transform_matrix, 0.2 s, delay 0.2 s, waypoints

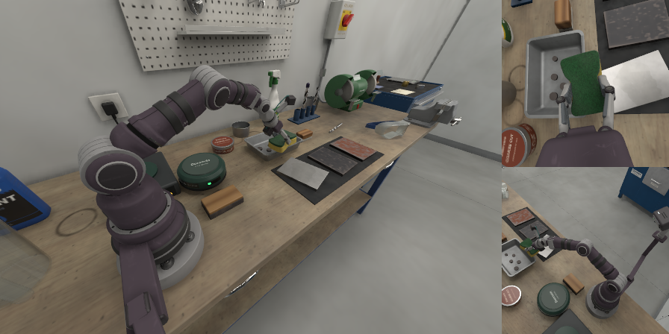R 455 106 104, 62 10 -78, 15 -99 0, 44. Camera 50 -270 399, 46 64 -62, 81 -58 0
matrix: 0.769 0.150 0.621 0.455 0.116 -0.989 0.096 0.106 0.628 -0.002 -0.778 0.104; gripper: 0.044

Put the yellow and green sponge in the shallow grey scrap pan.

matrix: 0.741 0.184 0.645 0.457 0.138 -0.983 0.123 0.181 0.657 -0.002 -0.754 0.100; gripper: 0.042
